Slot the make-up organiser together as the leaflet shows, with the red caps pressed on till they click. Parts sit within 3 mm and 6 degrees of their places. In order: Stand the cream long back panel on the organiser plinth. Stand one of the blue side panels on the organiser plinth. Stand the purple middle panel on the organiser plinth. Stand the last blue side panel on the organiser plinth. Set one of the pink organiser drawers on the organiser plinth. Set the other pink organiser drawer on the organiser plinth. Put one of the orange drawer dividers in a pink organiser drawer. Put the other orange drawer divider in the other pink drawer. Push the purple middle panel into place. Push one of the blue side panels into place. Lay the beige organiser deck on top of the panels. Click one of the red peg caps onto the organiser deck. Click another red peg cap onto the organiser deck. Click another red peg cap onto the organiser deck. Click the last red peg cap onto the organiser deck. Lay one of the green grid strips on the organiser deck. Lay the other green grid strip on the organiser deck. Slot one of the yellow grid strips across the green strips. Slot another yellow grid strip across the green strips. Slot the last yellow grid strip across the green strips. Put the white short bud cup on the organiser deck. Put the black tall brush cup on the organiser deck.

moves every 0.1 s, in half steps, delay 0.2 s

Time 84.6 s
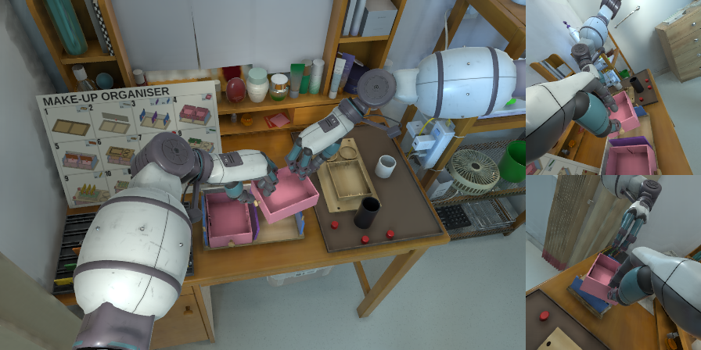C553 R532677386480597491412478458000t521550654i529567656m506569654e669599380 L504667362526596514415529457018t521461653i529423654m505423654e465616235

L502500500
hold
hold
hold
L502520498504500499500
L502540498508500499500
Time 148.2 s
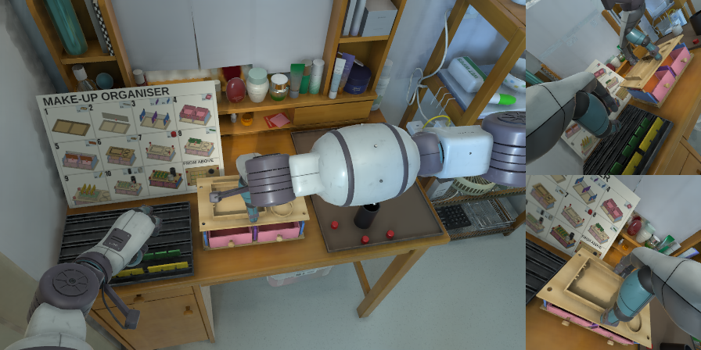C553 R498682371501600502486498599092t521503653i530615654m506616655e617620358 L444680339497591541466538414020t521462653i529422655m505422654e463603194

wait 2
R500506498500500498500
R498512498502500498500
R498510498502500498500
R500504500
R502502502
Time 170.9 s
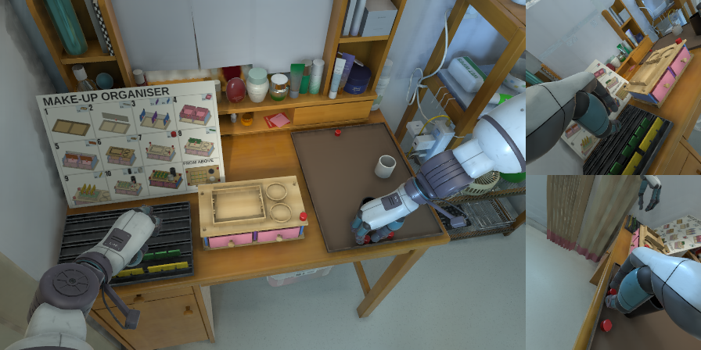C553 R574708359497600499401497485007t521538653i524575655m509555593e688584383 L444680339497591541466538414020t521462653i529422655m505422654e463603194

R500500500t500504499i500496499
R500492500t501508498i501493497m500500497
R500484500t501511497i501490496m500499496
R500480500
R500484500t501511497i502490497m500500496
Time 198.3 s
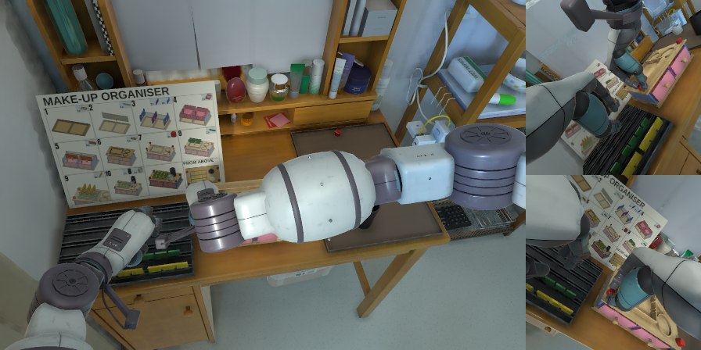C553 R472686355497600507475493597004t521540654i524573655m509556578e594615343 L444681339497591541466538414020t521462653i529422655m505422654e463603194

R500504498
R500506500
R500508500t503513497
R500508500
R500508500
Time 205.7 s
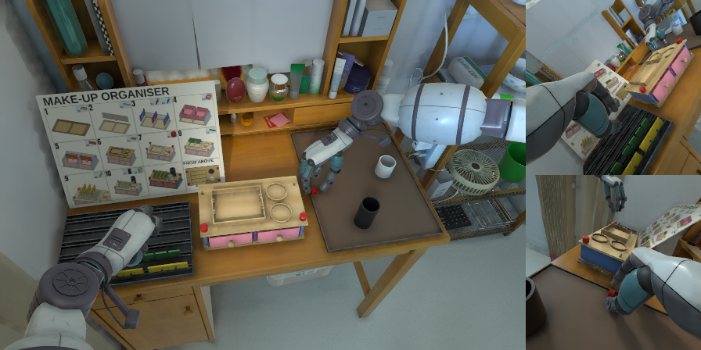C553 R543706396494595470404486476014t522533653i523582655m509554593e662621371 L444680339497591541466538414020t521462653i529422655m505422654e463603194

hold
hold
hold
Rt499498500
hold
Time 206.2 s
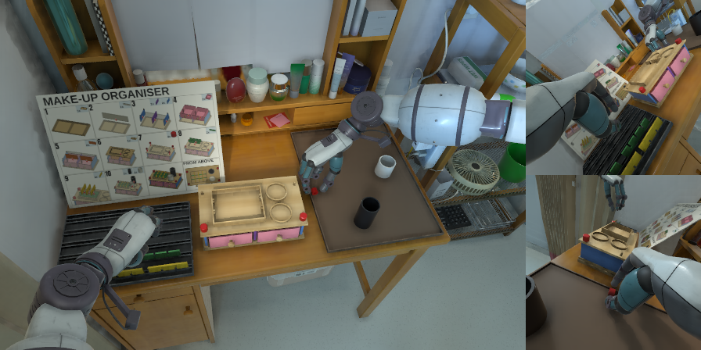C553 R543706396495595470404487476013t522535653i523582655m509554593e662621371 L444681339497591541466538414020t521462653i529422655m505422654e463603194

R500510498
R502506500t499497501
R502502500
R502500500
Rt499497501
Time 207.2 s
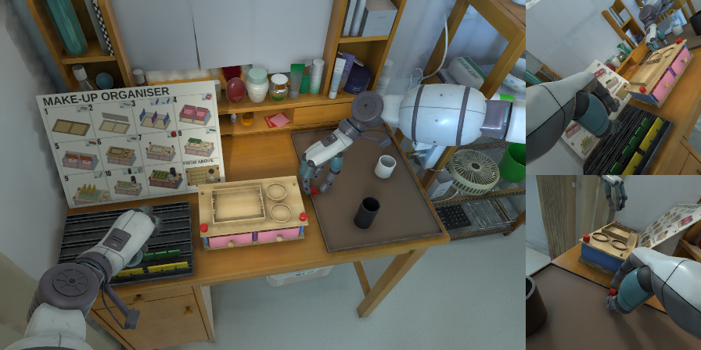C553 R543706396494595470404487476013t521535654i523582655m509554593e663621371 L444680339497591541466538414020t521462653i529422655m505422654e463603194

Rt500506500i501493500
Rt500506500i501493500
Rt500506500i501493500
Rt500503499i500497499
Rt500506498i501494498m500500499
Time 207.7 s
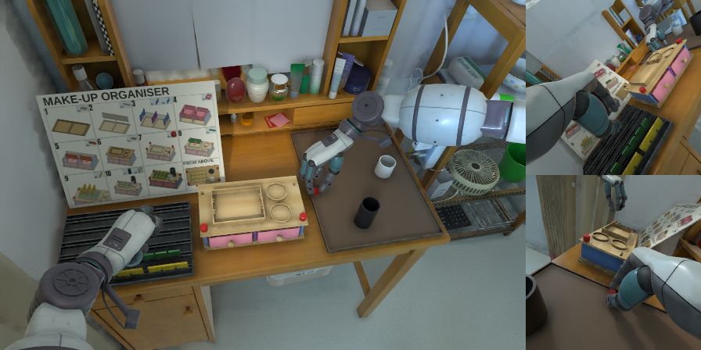C553 R543706396494595470404487476003t522540654i524573656m509554593e663621371 L444680339497591541466538414020t521462653i529422655m505422654e463603194

Rt501509496i502491496m500499496
Rt501511497i502490497
Rt501510497m500500496
Rt500508498i501490497m500500496
Rm500500496
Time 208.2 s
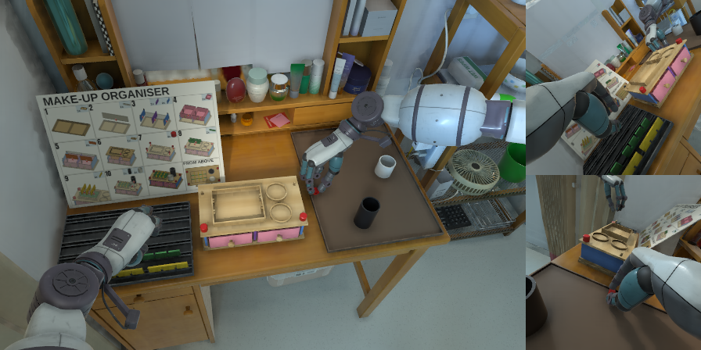C553 R543706396494595470404486476000t522543653i525572655m509553589e663621371 L444680339497591541466538414020t521462653i529422655m505422654e463603194

hold
Rt501508498m500500496
hold
Rm500500496
Rt501506498i501492497m500500498
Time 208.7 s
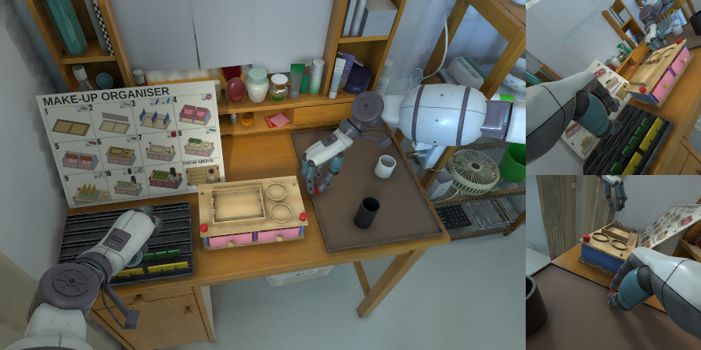C553 R543706396494595470404486476000t521543653i524572655m509553584e663621371 L444680339497591541466538414020t521462653i529422655m505422654e463603194

Rt500502499i500497499m500500501
Rt500499500i500501500
Rm500500502
Rt500499500i500501500
Rt500499500
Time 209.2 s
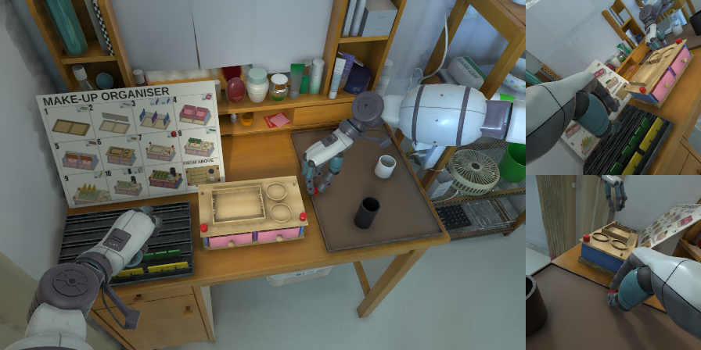C553 R543706396494595470404486476001t521542653i524573655m509553582e663621371 L444680339497591541466538414020t521462653i529422655m505422654e463603194

Rt500497500i500502500
Rt500492500i499508499m500500503
Ri499509499m500500506
Rt500495500i499506499
Ri499501500m500501506
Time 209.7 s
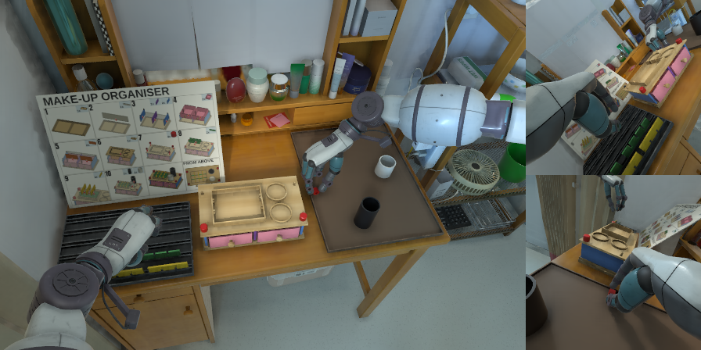C553 R543706396494595470404486476006t521538653i524576655m509554584e663621371 L444680339497591541466538414020t521462653i529422655m505422654e463603194

Rt500498501m500500503
Rm500500503
R500504502i500499500m499501502
R500506502
R498508502t500497500e494498501
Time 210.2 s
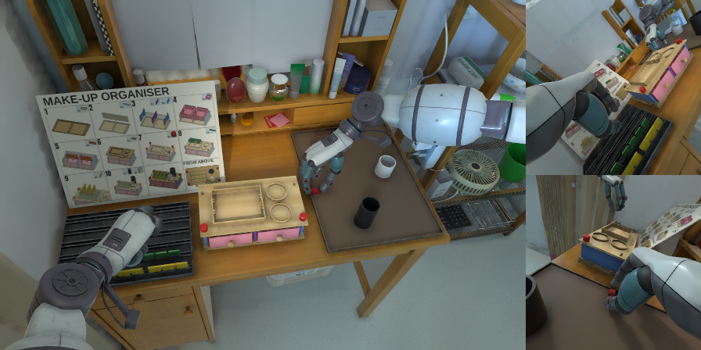C553 R543706396494595470404486476013t521534653i523581655m509554591e663621371 L444680339497591541466538414020t521462653i529422655m505422654e463603194

R498510502e494500499
Re496502499
Rt498498501
Rt497498501
hold
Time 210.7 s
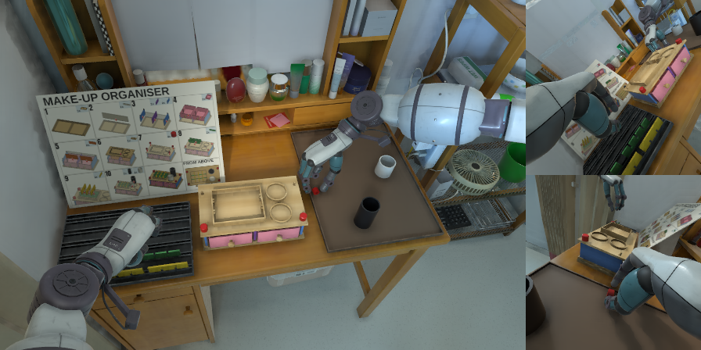C553 R543707396494595470404487476013t524534653i523581655m508555593e662621371 L444680339497591541466538414020t521462653i529422655m505422654e463603194

Rt496497500
hold
Rt495497500
hold
Rt495498501
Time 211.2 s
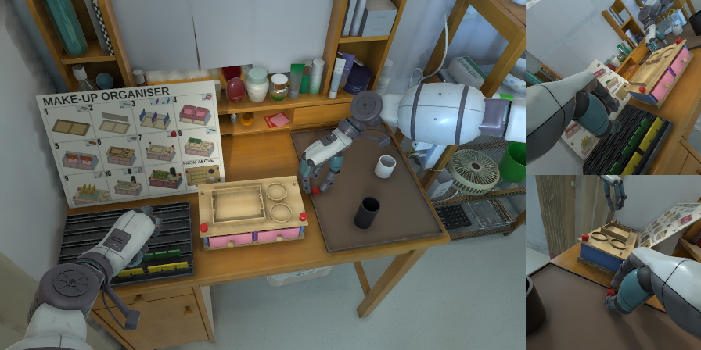C553 R543706396495595470404487476013t523534653i523581655m508555593e662620371 L444680339497591541466538414020t521462653i529422655m505422654e463603194

Rt494498501
hold
hold
Rt494497500
Rt494500500
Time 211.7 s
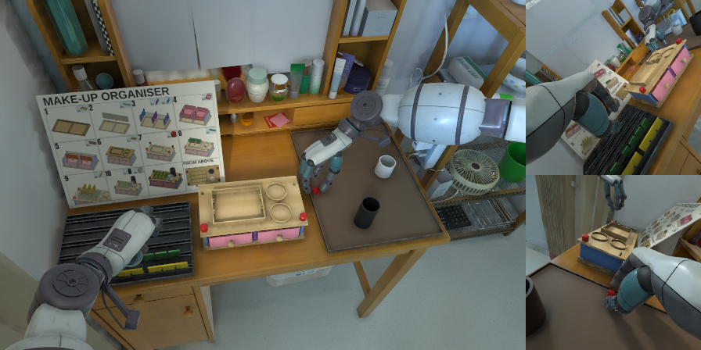C553 R543706396495595470404487476013t523534654i523581655m508555593e662620371 L444680339497591541466538414020t521462653i529422655m505422654e463603194

R500508500t497504499i500497500
R500504500t499505499
R500502500t499509498i501494499m500500497
Rt500511497i501491497m501499496
R504500501t500509498i501492498
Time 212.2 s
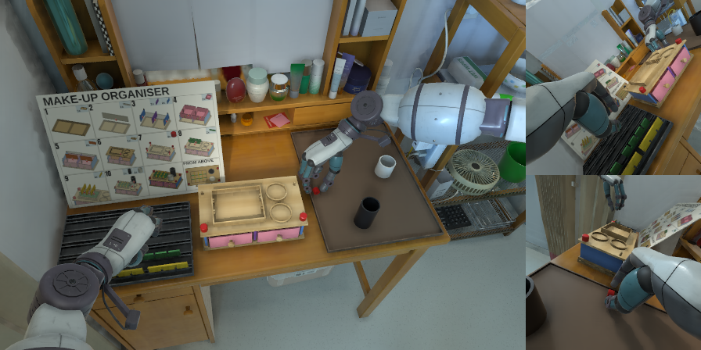C553 R543706396495595470404487476011t522536654i523579655m508555593e662620371 L444680339497591541466538414020t521462653i529422655m505422654e463603194

R511500502t501506499m500500496
R514500502m500500496
R516502501t500501500i500499500m500500496
R516504501m500500496
R516504501m500500496
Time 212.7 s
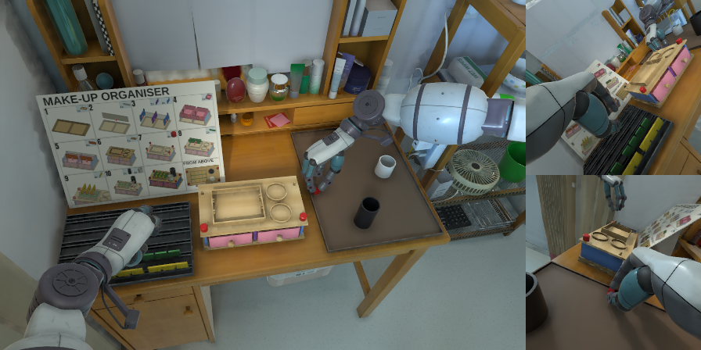C553 R545706397494595470404486476000t522545652i524573654m509554587e664620371 L444680339497591541466538414020t521462653i529422655m505422654e463603194

R517506503t499493502i499505502m500500508
R519506503i499506502
R519508503
R517508503t500498500i499503500
R511510502
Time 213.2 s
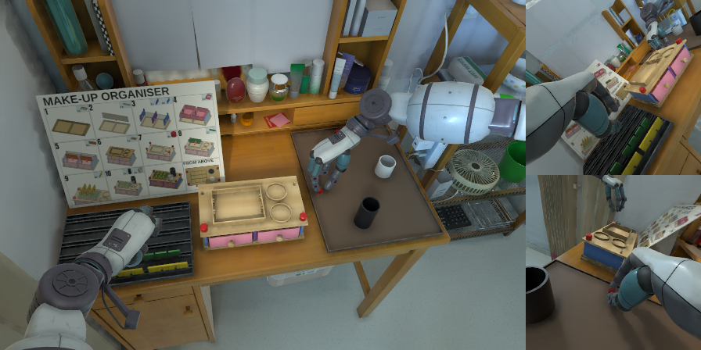C553 R549705397493595470404486476006t521540653i523579655m509554591e668620371 L444680339497591541466538414020t521462653i529422655m505422654e463603194

R506510501i500497500
hold
Ri500495499
Ri501494499
hold
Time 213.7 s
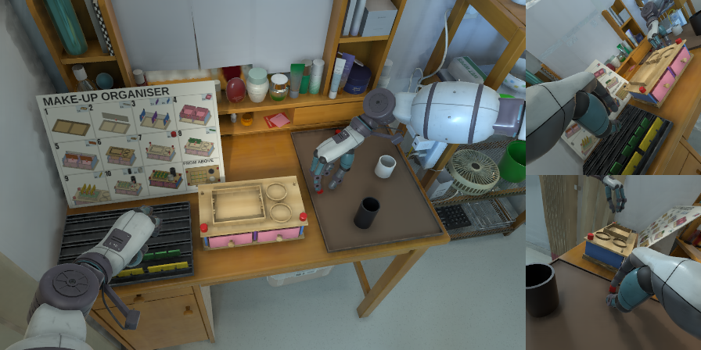C553 R550705398493595470404485476008t521539653i523582656m509554592e669621371 L444680339497591541466538414020t521462653i529422655m505422654e463603194

Ri501494499
hold
Ri501493498
R504510499
R506506501i501493498
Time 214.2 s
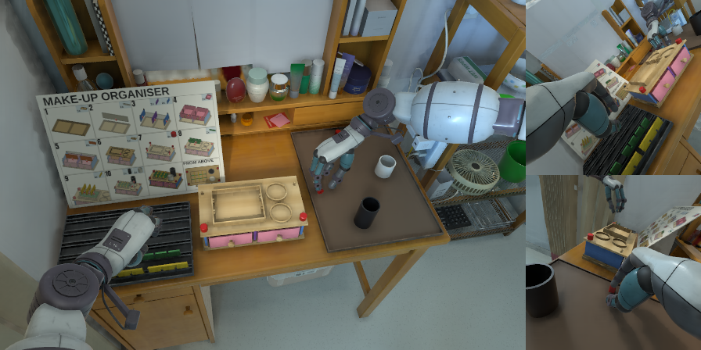C553 R550705398493595470404485476007t521539653i523580656m509554592e669621371 L444680339497591541466538414020t521462653i529422655m505422654e463603194

R511506502i500493498
R515506504
R519508505i500493499
R521510505i501493499e511494502
R519510505i500496500
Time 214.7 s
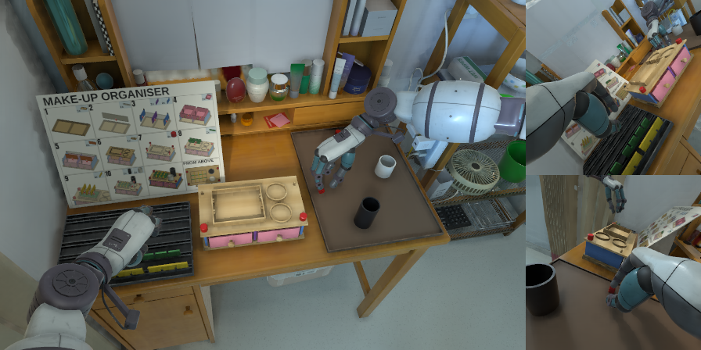C553 R552704398493595470404485476007t521539653i523578655m509554592e671620371 L444680339497591541466538414020t521462653i529422655m505422654e463603194

R515502508i500499500
R515506506i499501500
R513506506i499501500
R509504505
R507500503i500499500
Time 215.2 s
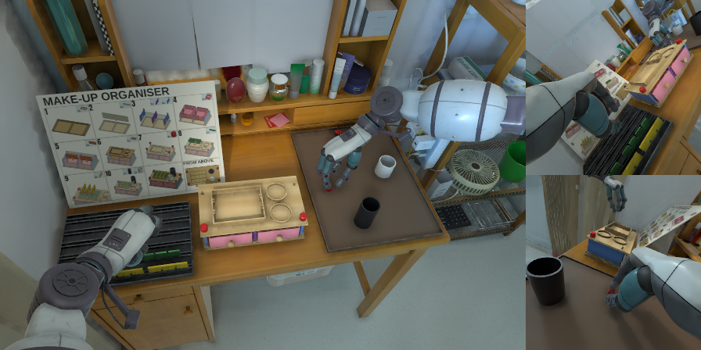C553 R556705400493595470404486476005t521539653i524575655m509554592e673620372 L444680339497591541466538414020t521462653i529422655m505422654e463603194

R505498503t500496500i499503500
R500496502t500495500i499505499
R498490500i499505499
R498484498i499504500
R500484500i500501500
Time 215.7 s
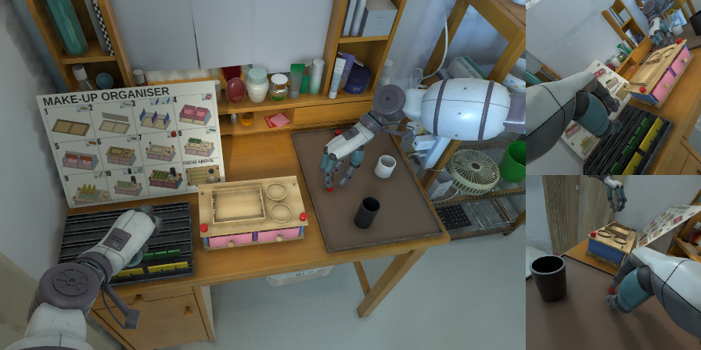C553 R557704400494595470404486476010t521536653i523579655m509554592e675619372 L444680339497591541466538414020t521462653i529422655m505422654e463603194

hold
Ri500499500
hold
hold
hold
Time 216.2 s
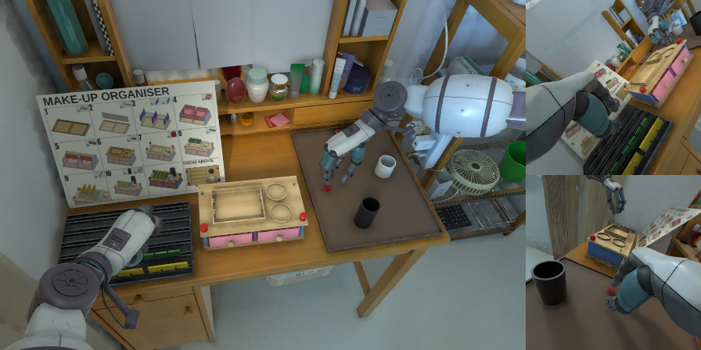C553 R557702400494595470404486476013t521534653i523582654m509554592e676618372 L444680339497591541466538414020t521462653i529422655m505422654e463603194

hold
hold
R500502498
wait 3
R493502497501504496500
R485502494502506489500
R479502493504508485500
R476504492503510483500e476474514
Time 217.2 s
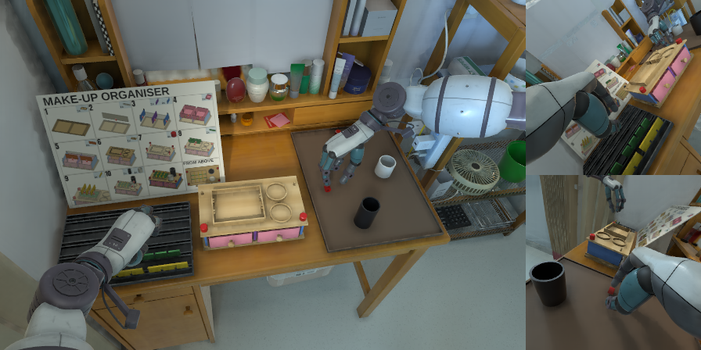C553 R556702400496595471403489478013t521534653i523582655m509554592e675618373 L444680339497591541466538414020t521462653i529422655m505422654e463603194

R481510493502508488500e477480510
R489516496503504491500
R496520499
R500522498
R502520500
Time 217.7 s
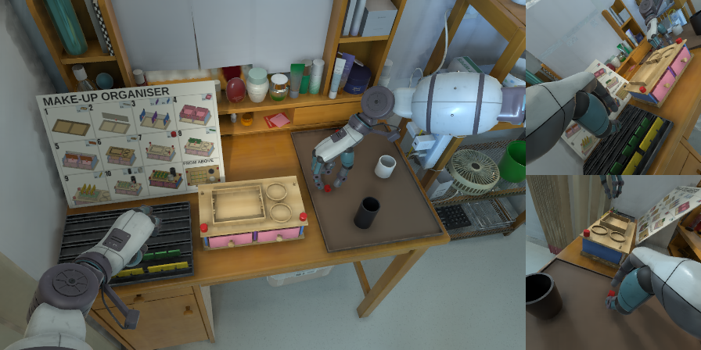C553 R552705398505596473401500483013t521534653i523582655m509554592e670613375 L444680339497591541466538414020t521462653i529422655m505422654e463603194

R500514500
R500508500500502500500
hold
hold
hold
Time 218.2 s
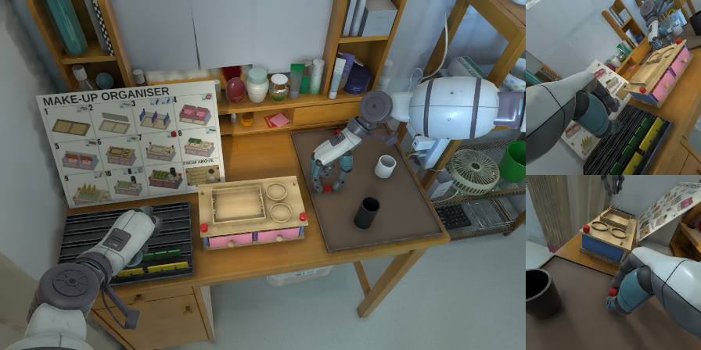C553 R552707398505596473401501484014t522534653i523582655m509554592e668615374 L444680339497591541466538414020t521462653i529422655m505422654e463603194

R500504502
R498502502t500501500
R498502502t499504500i500496500
Rt499505500
hold
Rt499506499i500496500
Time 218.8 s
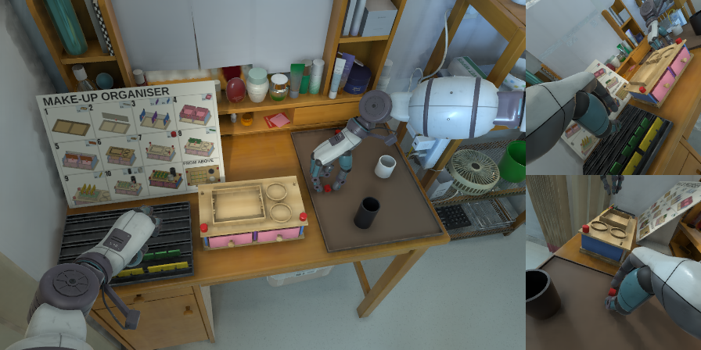C553 R552707398505596473401501484013t522534654i523580655m509554592e668615374 L444680339497591541466538414020t521462653i529422655m505422654e463603194

Rt499506499i500496500
Rt499506499i500496500
Rt499505500i500496500
R500502500t499505500i500496500
Rt499503500i500500501
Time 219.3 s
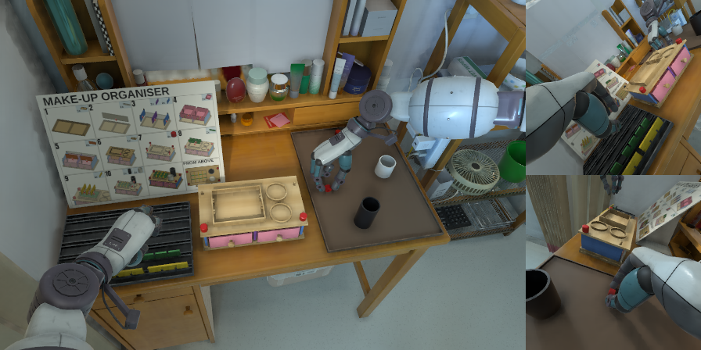C553 R552707399505596473401501484006t522538653i524574655m509554592e668615374 L444680339497591541466538414020t521462653i529422655m505422654e463603194

Rt500504499i501497499
Rt500508497i501494497m500500497
Rt500510497i501491497m500499496
hold
Rt500510497i501492498m500500496
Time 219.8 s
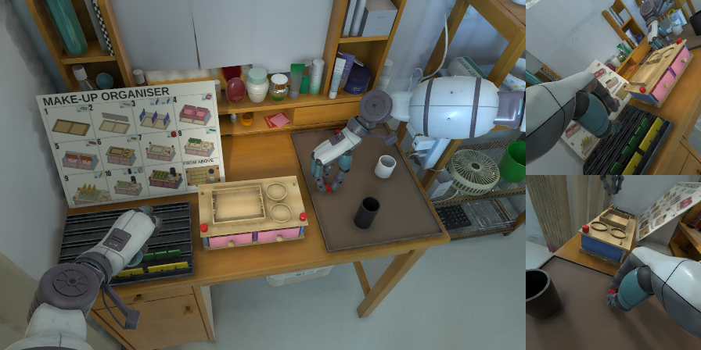C553 R552707399505596473401501484003t522539653i524572654m509554591e668615374 L444680339497591541466538414020t521462653i529422655m505422654e463603194

Rm500500496
Rm500500496
Rt501509498m500500496
R500500500
R500494500m500500496
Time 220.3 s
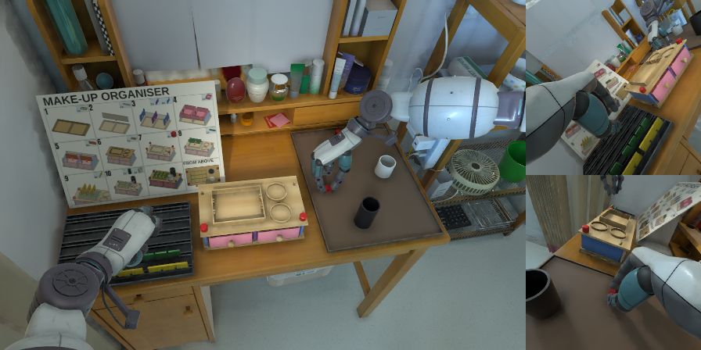C553 R552707398505596473401500484002t522540653i524572655m509554585e668615374 L444680339497591541466538414020t521462653i529422655m505422654e463603194

R500488500t501508498i501493498
R500484502t501505499i501496499m500501497
R500484500t501504499i501497499m500501500
Rm500501502
Ri500496499m500500503
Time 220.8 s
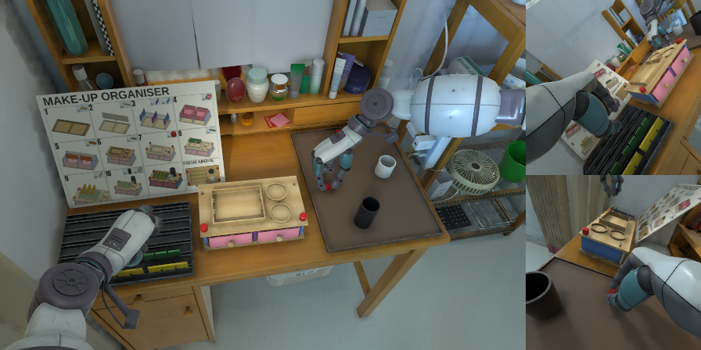C553 R552705399505596473401500484002t522540653i524572655m509554580e669614375 L444680339497591541466538414020t521462653i529422655m505422654e463603194

hold
hold
R500492500506502499500
R500486500512506498500
R504488497522510496500e527458518
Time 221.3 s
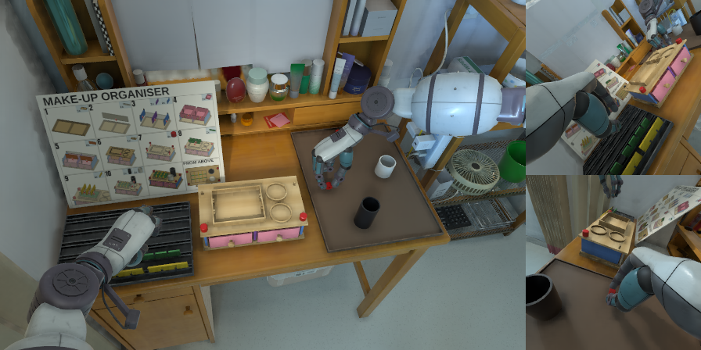C553 R552704399505596473401500484003t522540653i524573655m509555583e670613375 L444680339497591541466538414020t521462653i529422655m505422654e463603194

R505496493528514496500
R503496493532516495500m500500501
R503498491534516495500t501505499i501494498
R503498491534514495500t501506499i501493498m500500499
R502502489532514495500t501507498m500501497
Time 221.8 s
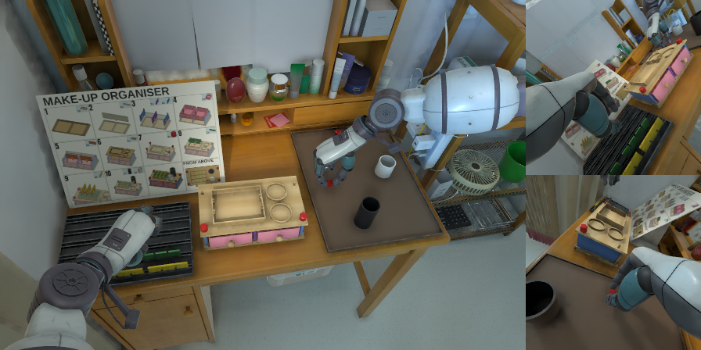C553 R553702399507599493400506495003t522540653i524573655m509555583e675603379 L444680339497591541466538414020t521462653i529422655m505422654e463603194

R503502491531516493500t501509498i501492498
R503502493533516493500i501491497m500501497
R501502496536516494500
R503506495536516494500t502510498i502490497
R504506497535518492500m500500499
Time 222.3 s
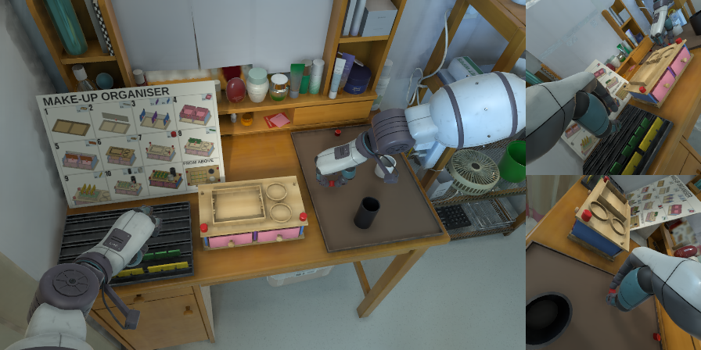C553 R554702398513597521401511512003t522541653i524572655m509556580e676598380 L444680339497591541466538414020t521462653i529422655m505422654e463603194

R502504498535518492500
R501506496535518492500e471536486
R502506498537516492500
R502506498537516492500
R504508497535518492500
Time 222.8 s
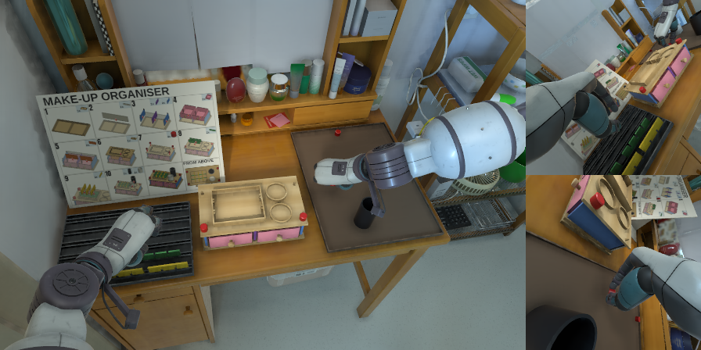C553 R555703399523585547405509531002t522541654i525572655m509556579e673608377 L444680339497591541466538414020t521462653i529422655m505422654e463603194

R504508497533518493500e453530485
R504506499529514491500
R502504498523510492500
R502504498515508495500
hold
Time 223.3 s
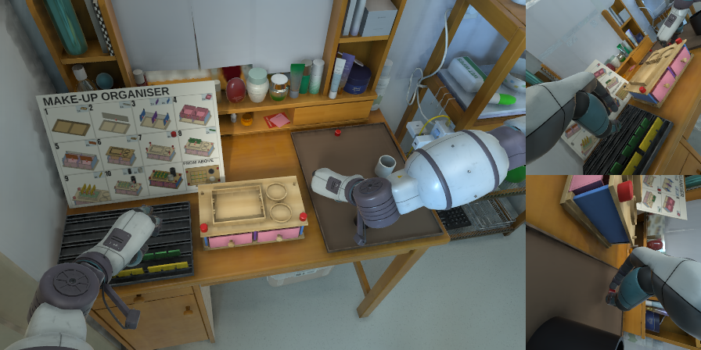C553 R556703399536566566411501546002t522541654i525572655m509556579e662617373 L444680339497591541466538414020t521462653i529422655m505422654e463603194

R502502502504502497500t501507498i500494498
Rt501504499i500496499m500500501
Rm500499503
Rm500499504
hold
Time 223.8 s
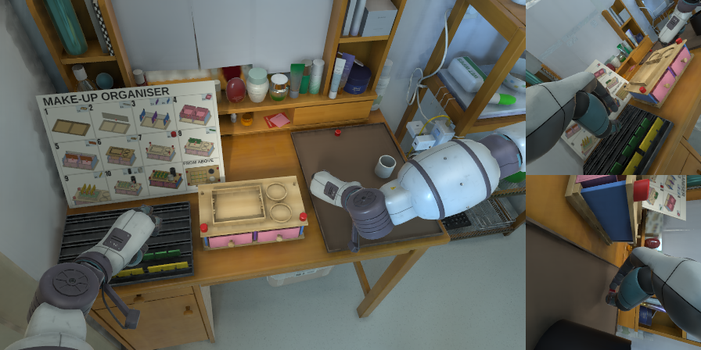C553 R556703399539562569413500549003t522541654i524572655m509556579e660618372 L444680339497591541466538414020t521462653i529422655m505422654e463603194

hold
R500510500
R500520500
R500522500
R500514500
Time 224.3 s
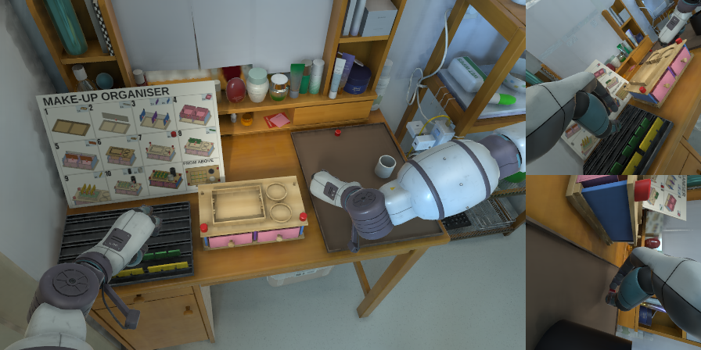C553 R556704399539562569413500549003t523541654i524573655m509555583e660619372 L444680339497591541466538414020t521462653i529422655m505422654e463603194

hold
R502504500
hold
hold
hold
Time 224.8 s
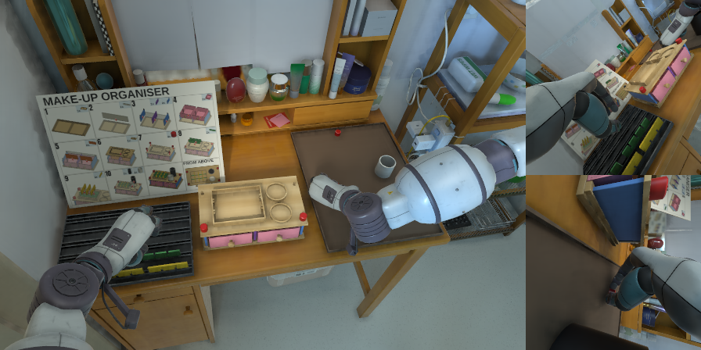C553 R556707399539561569413500549003t523541654i524573655m509555583e659621371 L444680339497591541466538414020t521462653i529422655m505422654e463603194

R500502500
R500504500
hold
R500504498i501495498m500500501
Rt501506498i501494498
Rt501507498i501493498m500500499
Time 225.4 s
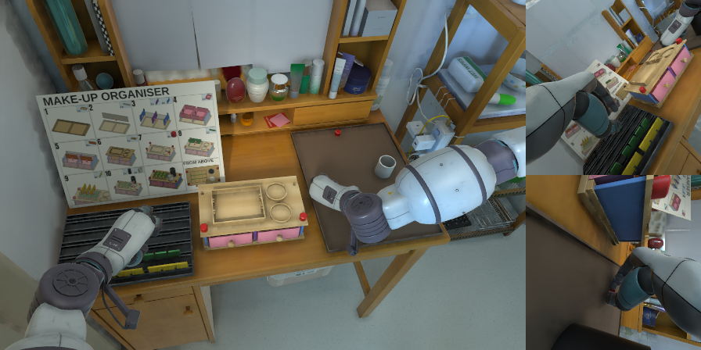C553 R556707399539561569413500549003t523541654i524573655m509555583e659621370 L444680339497591541466538414020t521462653i529422655m505422654e463603194

Rt501508498i501492498m500500497
Ri502491498
Rt500506498i501493498
R500502500t500502499i500498499m500500501
R500500500t500499500i500501500m500500502
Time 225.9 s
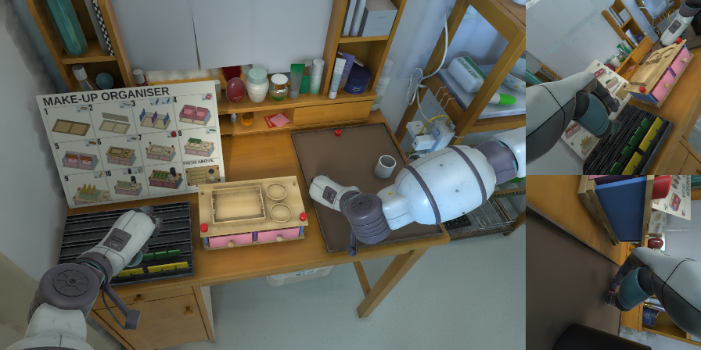C553 R556707399539561569413500549002t523541653i524573655m509555581e659621370 L444680339497591541466538414020t521462653i529422655m505422654e463603194

hold
Rt501499500i500501500
Ri500502500
R498500498t500497500i499504500
R494492491t500493500i499509500m500500503
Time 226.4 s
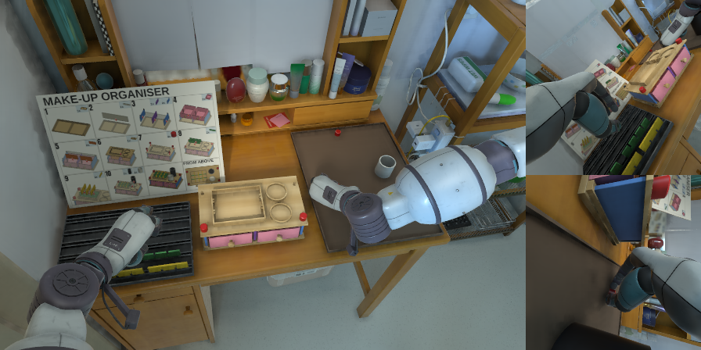C553 R556707399539561569413500549005t523539653i524574655m509555582e660621371 L444680339497591541466538414020t521462653i529422655m505422654e463603194

R489482484t499494500i499509500
R486472478t499497500i499505500e488490504
R486470474i500501500m499500503e485488505
R486474478
R489482484m500500503
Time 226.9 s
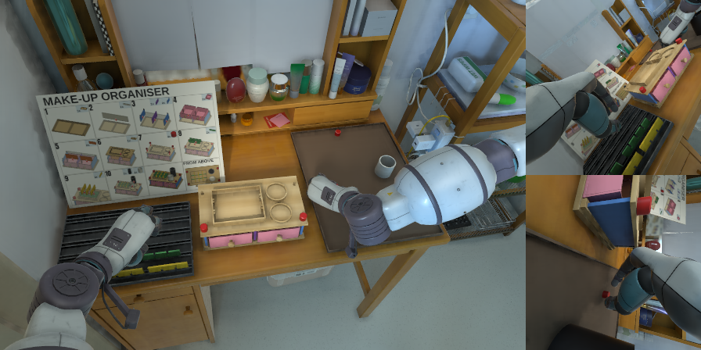C553 R554703395539562569413500549015t522533653i523583655m509555585e658620371 L444680339497591541466538414020t521462653i529422655m505422654e463603194

R494490491m500500503
hold
Rm500500503
Rm500500503
hold
R500500502496506503500m500500502
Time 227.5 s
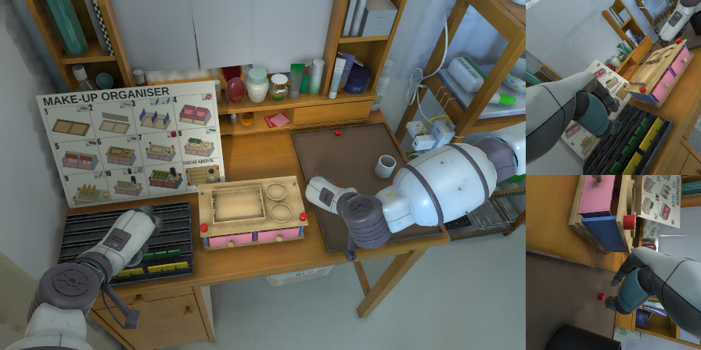C553 R552700392539562569413500549015t522533653i523583655m509555590e656619371 L444680339497591541466538414020t521462653i529422655m505422654e463603194

R503498506491510508500
R504496510484516513500
R506494511480522515500
R508496511479526518500
R510496513479526518500e520504499
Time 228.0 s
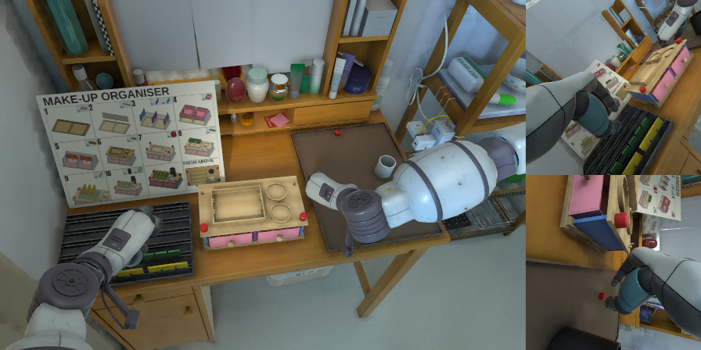C553 R553700393540568562416499555015t522533653i523583655m509554593e658620371 L444680339497591541466538414020t521462653i529422655m505422654e463603194

R508496513479524520500
R508494513481524521500
R512500512481524521500
R510496513483524523500
R508496513483526523500
